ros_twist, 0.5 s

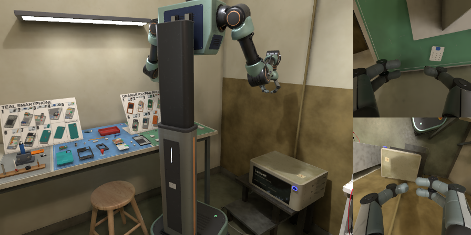R 490 -321 266, 0 0 -100, 20 98 0, 13, tips 0 -15 130, 12 14 130, -12 15 131. L 441 508 81, 0 -1 -100, -82 57 0, 42, tips 0 30 129, 12 -29 131, -12 -29 131. Base. Camera -983 -628 511, 78 56 -27, 58 -82 -3

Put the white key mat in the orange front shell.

right_twist: {linear: {x: 0.000, y: 0.000, z: 0.000}, angular: {x: 0.00, y: 0.00, z: 0.00}}
right_gripper: {position: 0.013}
right_thumb: {thumb_x: 0.000, thumb_y: 0.000, thumb_z: 0.000}
right_index: {index_x: 0.000, index_y: 0.000, index_z: 0.000}
right_middle: {middle_x: 0.000, middle_y: 0.000, middle_z: 0.000}
left_twist: {linear: {x: -0.107, y: 0.058, z: -0.052}, angular: {x: 0.01, y: -0.01, z: -0.03}}
left_gripper: {position: 0.042}
left_thumb: {thumb_x: 0.000, thumb_y: 0.000, thumb_z: 0.000}
left_index: {index_x: 0.000, index_y: 0.000, index_z: 0.000}
left_middle: {middle_x: 0.000, middle_y: 0.000, middle_z: 0.000}
cmd_vel: {linear: {x: 0.000, y: 0.000}, angular: {z: 0.000}}
